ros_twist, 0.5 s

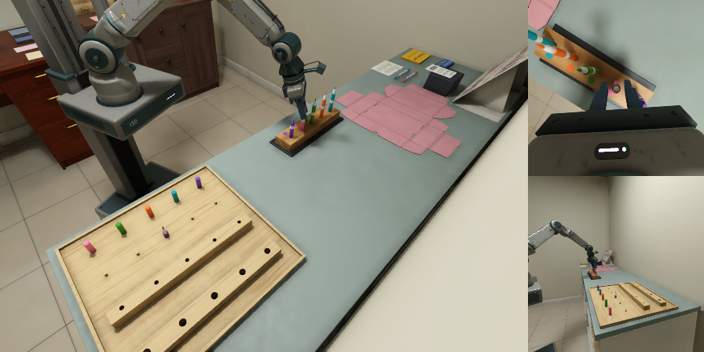R 704 212 115, 32 10 -94, 31 -95 0, 28. Camera 942 -566 657, -30 61 -73, 89 46 2

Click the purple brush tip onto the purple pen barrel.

twist: {linear: {x: -0.011, y: -0.041, z: 0.100}, angular: {x: 0.00, y: 0.00, z: -0.02}}
gripper: {position: 0.028}
